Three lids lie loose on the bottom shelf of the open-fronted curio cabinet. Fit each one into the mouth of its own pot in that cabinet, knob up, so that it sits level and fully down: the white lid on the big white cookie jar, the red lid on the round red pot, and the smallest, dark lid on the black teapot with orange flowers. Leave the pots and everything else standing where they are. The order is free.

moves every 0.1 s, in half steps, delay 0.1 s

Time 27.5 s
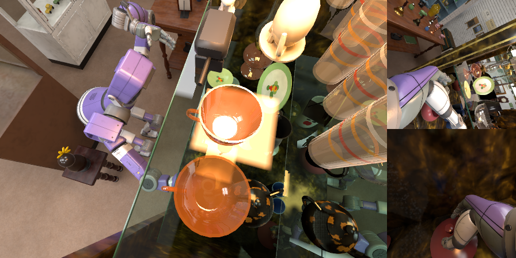C569 R531752223559567455439501421033t515513624i515580625m506543574r490540566e445731270 L465645405551500414422459453096t515512623i521394624m504394625r487393622e428682490

R500500500
hold
Rt500503500i500497500
Rt500505500i500495500
hold
Rt500504500i500496500
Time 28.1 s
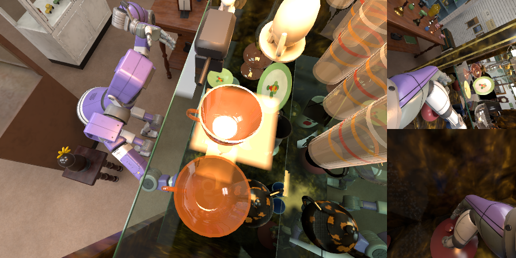C569 R531752223559567455439501421028t515516624i515577625m506543574r490540566e445731270 L465645405551500414422459453096t515512623i521394624m504394625r487393622e428682490

Rt500503500i500496500
Rt500503500i500496500
Rt500503500i500496500
Rt500503500i500496500
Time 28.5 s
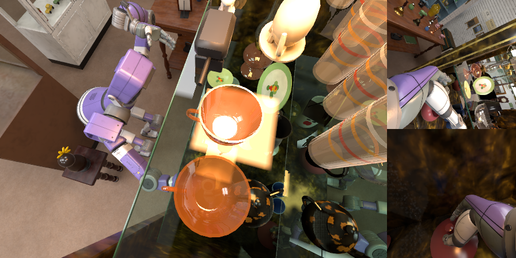C569 R531752223559567455439501421022t515520624i515572625m506543574r490540566e445731270 L465646405551500414422459453096t515512623i521394624m504394625r487393622e429682490

Rt500503500i500496500
Rt500503500i500496500
Rt500503500i500496500
Rt500503500i500496500
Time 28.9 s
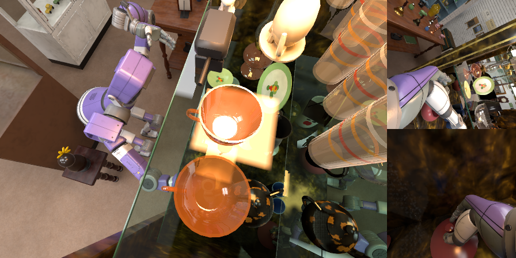C569 R531752223559567455439501421017t515524624i515568625m506543574r490540566e445731270 L465646405551500414422459453096t515512623i521394624m504394625r487393622e429682490

Rt500503500i500496500
Rt500503500i500496500
Rt500499500i500496500
Ri501495500
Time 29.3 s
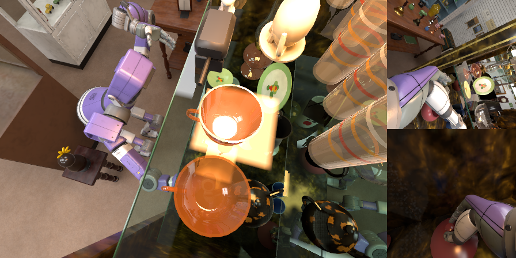C569 R531752223559567455439501421012t515526624i515563625m506543574r490540566e445731270 L465646405551500414422459453096t515512623i521394624m504394625r487393622e429682490

Ri501495500
Rt500501500i500499500
Rt500506499i500496498m500500499r500500499
Rt501509498i501493497m500500497r500500497
Rt500505500i500496499
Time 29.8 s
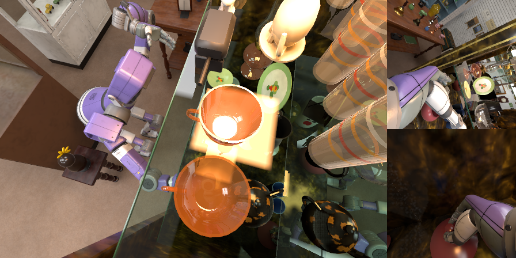C569 R531752223559567455439501421010t515526624i516559625m506543574r490540565e445731270 L465646405551500414422459453096t515512623i521394624m504394625r487393622e429682490

Rt500505499m500500497r500500497
Rm500500497r500500497
Rt500506499i501494498m500500497
Rm500500497r500501498
Rm500500497
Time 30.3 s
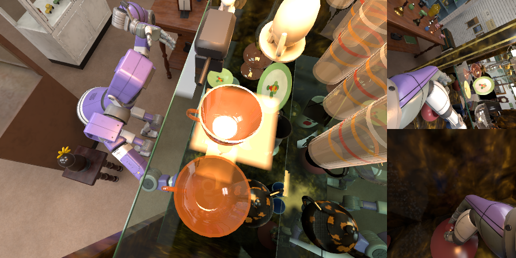C569 R531752223559567455439501421010t515526624i516559625m507544569r490540561e445731270 L465646405551500414422459453096t515512623i521394624m504394625r487393622e429682490

Rr500501498
Rt501507499m500501498
Rr500501499
R500494500i501493498r500501499
R499486503m500500499
R492476509500496500500
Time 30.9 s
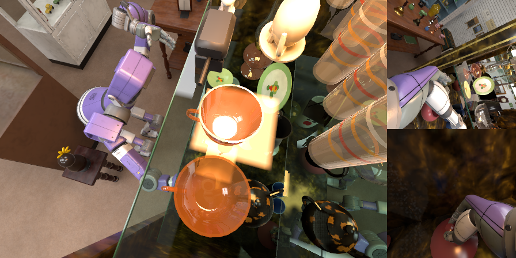C569 R531751223559567455439501421010t515527624i516559625m507545566r490542558e445731270 L465646405551500414422459453096t515512623i521394624m504394625r487393622e429682490

R487468519500490500500t500508498
R477460532500484500500m500500499r500500499
R466454546500478500500t501509498i502492498e452500460
R456454560500470500500t501509498i501491497m500500498e440498456
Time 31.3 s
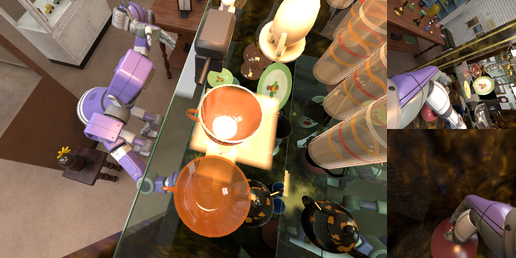C569 R528745227562567460445501417010t515527624i516559625m507545565r490542558e440732266 L465646405551500414422459453096t515512623i521394624m504394625r487393622e429682490

R452456569501466502500r500501499e440498460
R456458574501464502500i501491497e448496468
R465458578500464500500e459494475
R475458581502464499500e474492483
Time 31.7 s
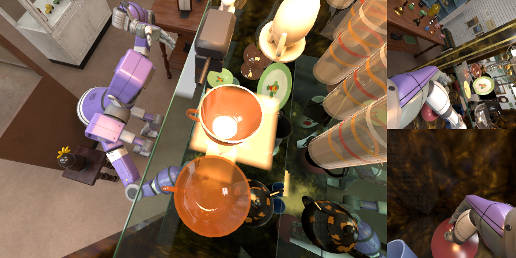C569 R519735242570567475467500406009t514527624i516559625m507545563r490543556e427731258 L465646405551500414422459453096t515512623i521394624m504394625r487393622e429682490

R486460584503462501500e489490491
R496460587501462502500e501490497
R501460590500464500500e511490503
R505460591500462500500e519492507
